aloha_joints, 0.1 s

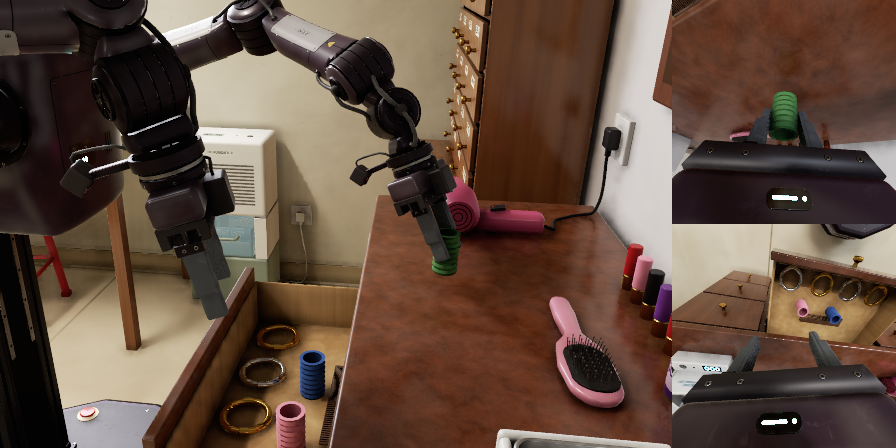R joints -9 116 27 121 -75 24 121, 436 -328 905, 24 7 -97, -26 97 0, 71. L joints 112 2 -120 61 -51 15 134, 686 -35 835, 42 -19 -89, 41 91 0, 37. Torso joints 523. Camera 623 -855 1195, -11 92 -38, 99 13 1
[1.962, 0.028, -2.092, 1.071, -0.898, 0.269, 2.341, 0.34, -0.158, 2.032, 0.469, 2.106, -1.311, 0.414, 2.106, 0.64, 0.523]

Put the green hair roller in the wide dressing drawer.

[1.990, 0.110, -2.049, 1.251, -0.908, 0.203, 2.361, 0.31, -0.158, 2.033, 0.469, 2.106, -1.311, 0.414, 2.107, 0.64, 0.523]
